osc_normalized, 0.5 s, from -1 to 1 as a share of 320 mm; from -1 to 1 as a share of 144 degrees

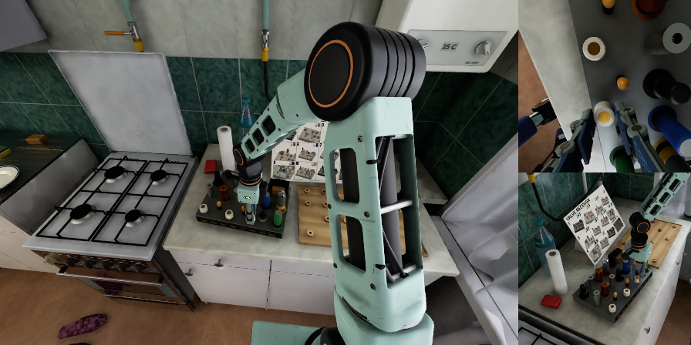R 428 213 92, -1 0 -100, 100 -6 -1, 29. Base. Camera 2 143 713, 72 7 -69, 10 -100 0

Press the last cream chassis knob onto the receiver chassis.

[-0.001, 0.000, -0.038, 0.000, 0.000, 0.000, 0.69, 0.000, 0.000, 0.000]
